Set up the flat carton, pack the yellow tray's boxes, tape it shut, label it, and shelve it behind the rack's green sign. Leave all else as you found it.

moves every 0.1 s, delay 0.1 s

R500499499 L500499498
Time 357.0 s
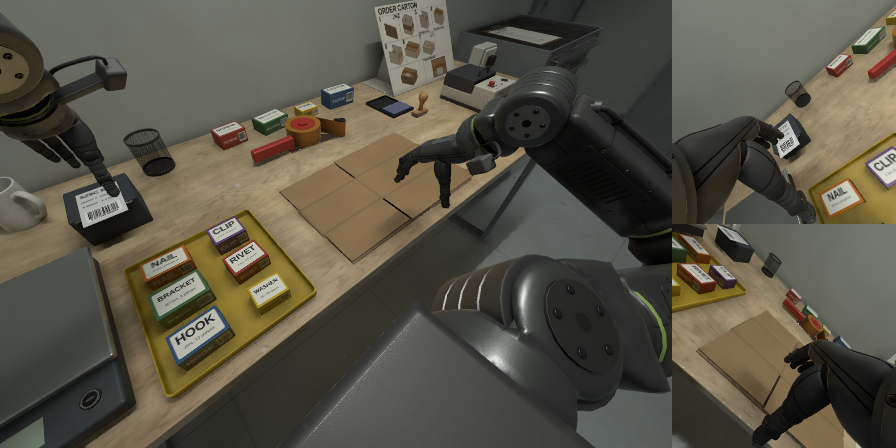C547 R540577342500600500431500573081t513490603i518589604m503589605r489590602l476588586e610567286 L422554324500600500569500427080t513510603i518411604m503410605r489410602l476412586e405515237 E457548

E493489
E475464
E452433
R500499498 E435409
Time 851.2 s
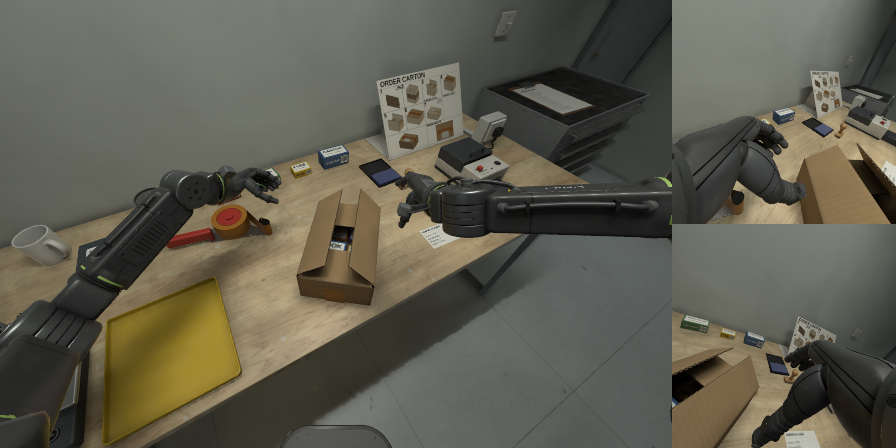C548 R538601355476592531506469595081t513489603i517589604m503590605r489591602l476588585e611542287 L464608372577564506508500400048t513491604i517430605m503430605r490429602l477428592e402594278 E500549

B501510507
B501522515
L495500499 B502534522
B502545529
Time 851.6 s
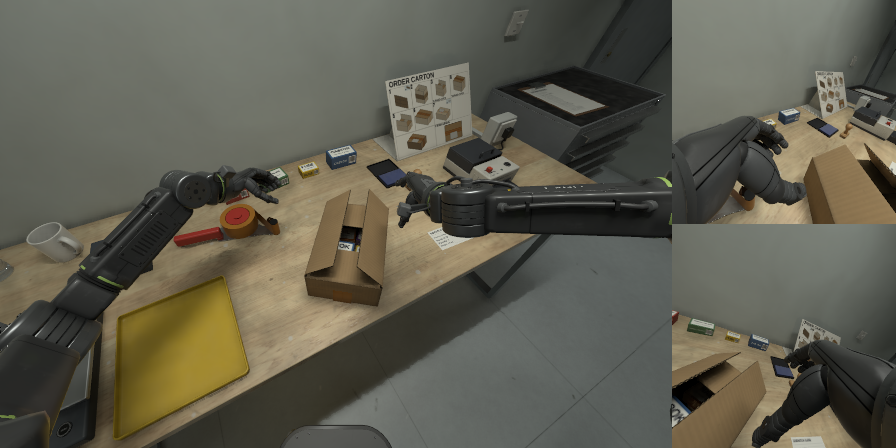C548 R536601355476592531506469595081t513490603i517589604m503590605r489590602l476588586e608542287 L463608372576564507509500400048t513491604i517430605m503430605r490429602l477428592e399594278 E500549

B502553535
B502559539
B502562540
B502561540
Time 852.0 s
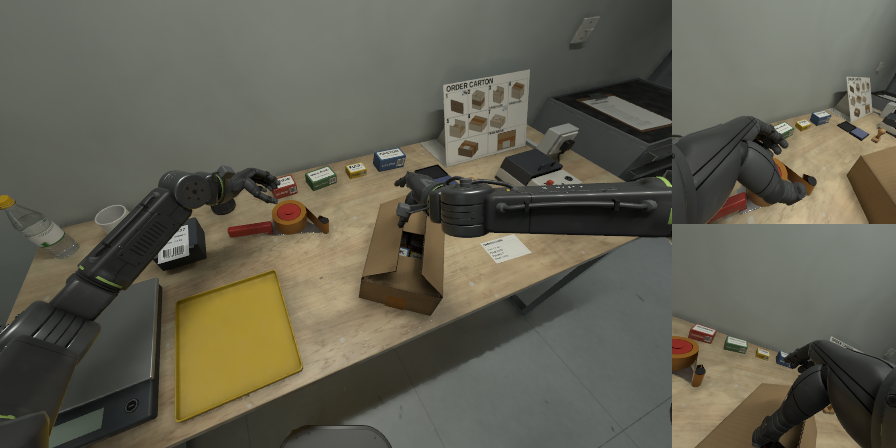C548 R538601355476592531506469595081t513490603i517589604m503590605r489590602l476588586e611542286 L464608372577564506508500400048t513491604i517430605m503430605r490429602l477428592e402594277 E500549

B501558538
B501553535
B502545530
B502534523
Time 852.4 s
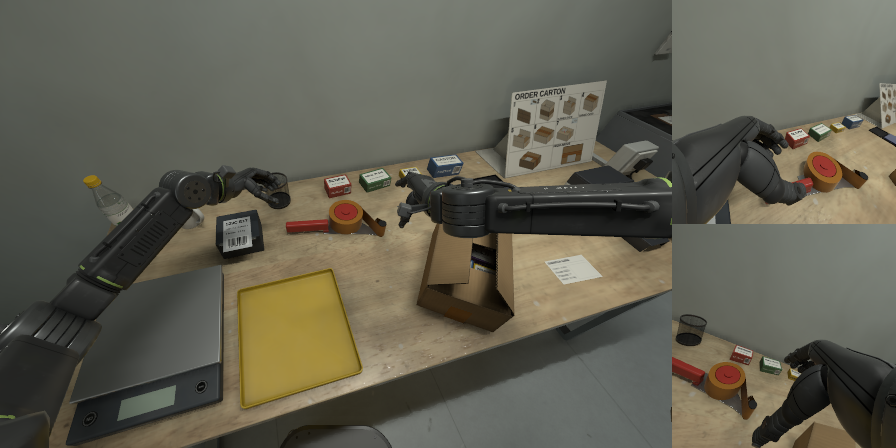C548 R538600355477592531505469595081t513490603i517589604m503590605r489590602l476588586e613542287 L465608372577564506508500400048t513491604i517430605m503430605r490429602l477428592e404594278 E500549

B501523515
hold
hold
hold
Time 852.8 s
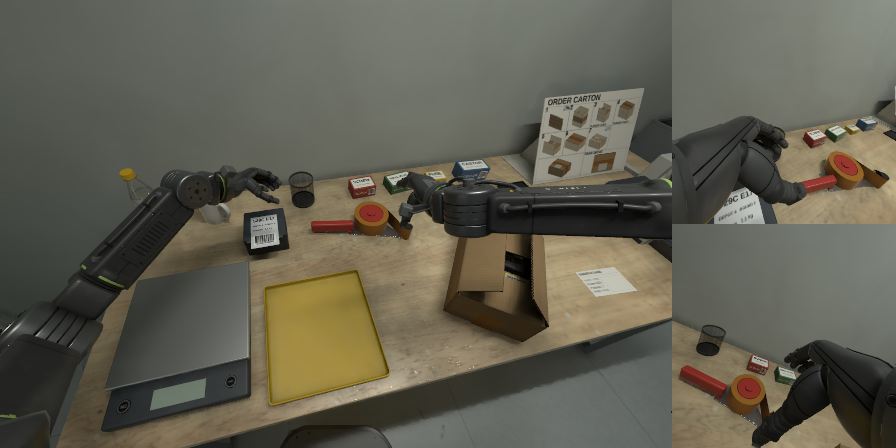C548 R539600355477592531506469595081t513490603i517589604m503590605r489590602l476588586e613542286 L465608372577564506508500400048t513491604i517430605m503430605r490429602l477428592e404594278 E500549

hold
hold
hold
hold
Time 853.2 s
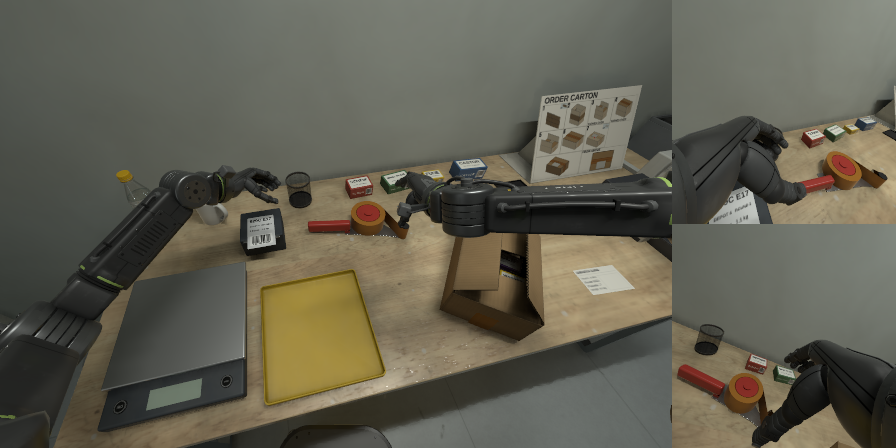C548 R538601355476592531506469595081t513490603i517589604m503590605r489590602l476588586e611542287 L464608372577564506508500400048t513491604i517430605m503430605r490429602l477428592e402594278 E500549

hold
hold
L507509504
L512519510500499501500
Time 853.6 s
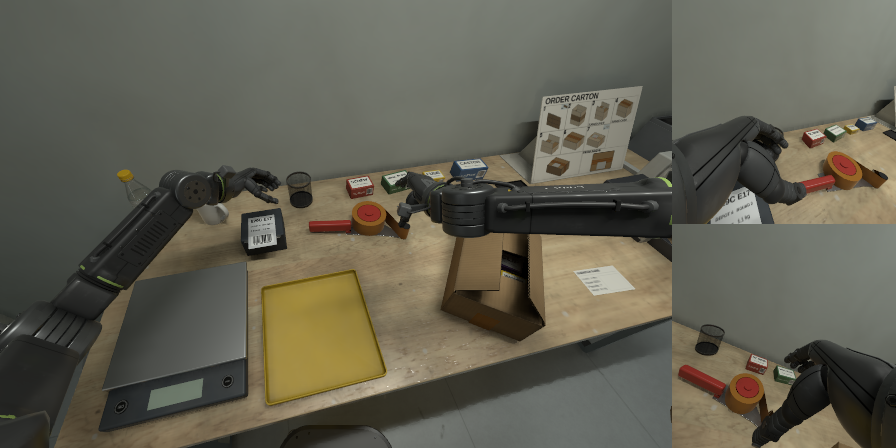C548 R537601355476592531506469595081t513490603i517589604m503590605r489590602l476588586e611542287 L464608373577564506508500400048t513491604i517430605m503430605r490429602l477428592e402594278 E500549

L519532517
L524541521500499502500
L526546522500499502500
L525546520500498502500
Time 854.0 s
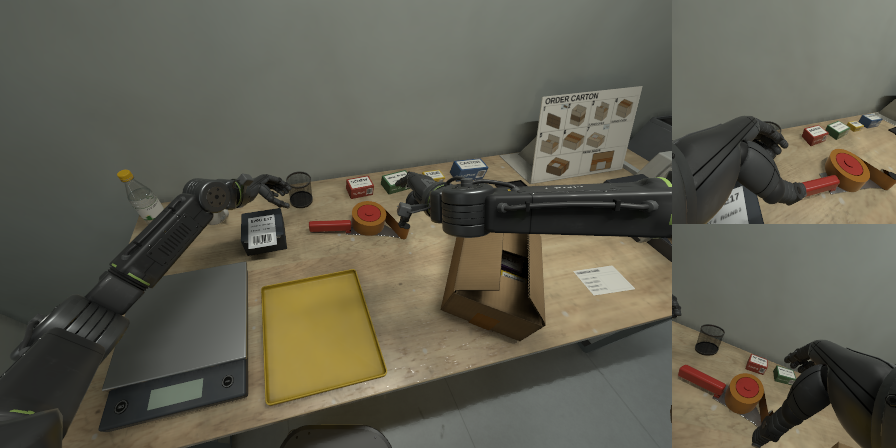C548 R538601355477592531506469595081t513490603i517589604m503590605r489590602l476588586e611542287 L471621379576565507509500400048t513491604i517430605m503430605r490429602l477428592e412598283 E500549

L522544516500498502500
L518542512501498502500
L513541507501498502500
L509541503
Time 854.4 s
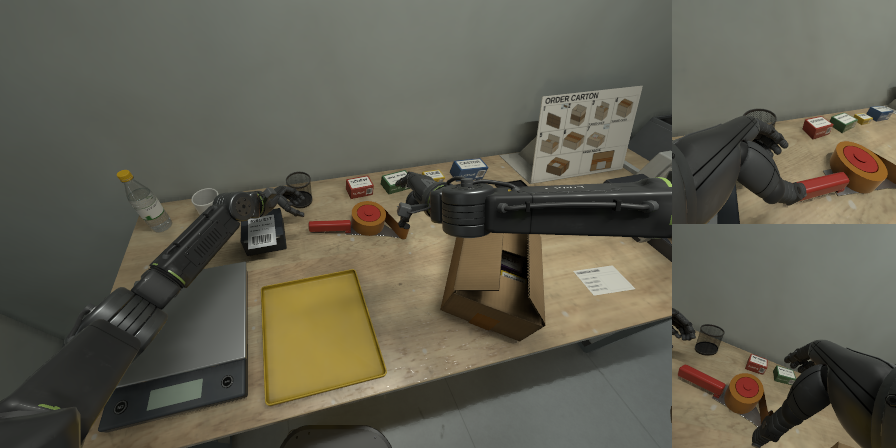C548 R538601355476592531506469595081t513490603i517589604m503590605r489590602l476588586e611542287 L478635384575566508510500401048t513491604i517430605m503430605r490429602l477428592e422601286 E500549

L506539500
L505535498500499501500
L505529498
L506524498
